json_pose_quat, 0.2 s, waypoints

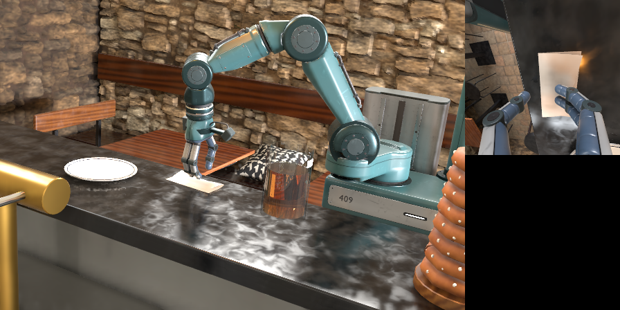R 294 -343 30, -17 1 -98, 98 -8 -17, 35, tips 0 -25 122, 10 24 123, -10 24 123. Camera 1353 292 435, -85 -45 -28, -49 87 9
{"arm": {"position": [0.294, -0.343, 0.030], "rotation": [0.064, -0.731, -0.677, 0.059], "gripper": 0.035, "thumb": [0.000, -0.025, 0.122], "index": [0.010, 0.024, 0.123], "middle": [-0.010, 0.024, 0.123]}}

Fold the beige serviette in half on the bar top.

{"arm": {"position": [0.293, -0.343, 0.022]}}
